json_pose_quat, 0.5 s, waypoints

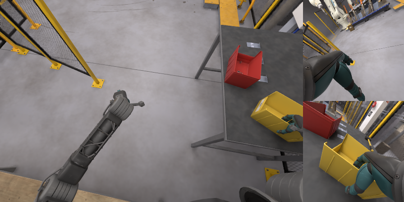R 95 -724 78, 2 -3 -100, 50 -87 4, 56, tips 15 7 124, 22 80 125, 7 76 125, -12 80 122. L 523 2 102, 0 0 -100, -100 0 0, 96, tips 15 12 123, 21 -106 124, 4 -106 125, -13 -107 122. Base. Camera 215 -23 752, 38 -16 -91, -38 -92 0
{"right": {"position": [0.095, -0.724, 0.078], "rotation": [0.018, 0.966, 0.258, 0.007], "gripper": 0.056, "thumb": [0.015, 0.007, 0.124], "index": [0.022, 0.080, 0.125], "middle": [0.007, 0.076, 0.125], "ring": [-0.012, 0.080, 0.122]}, "left": {"position": [0.523, 0.002, 0.102], "rotation": [0.000, 0.707, -0.707, 0.000], "gripper": 0.096, "thumb": [0.015, 0.012, 0.123], "index": [0.021, -0.106, 0.124], "middle": [0.004, -0.106, 0.125], "ring": [-0.013, -0.107, 0.122]}, "base": [0.000, 0.000, 0.000]}

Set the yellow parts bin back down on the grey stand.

{"right": {"position": [0.096, -0.746, 0.178], "rotation": [0.022, 0.966, 0.258, 0.010], "gripper": 0.061, "thumb": [0.015, 0.009, 0.124], "index": [0.022, 0.084, 0.125], "middle": [0.004, 0.084, 0.125], "ring": [-0.012, 0.084, 0.121]}, "left": {"rotation": [0.001, 0.707, -0.707, 0.001]}}
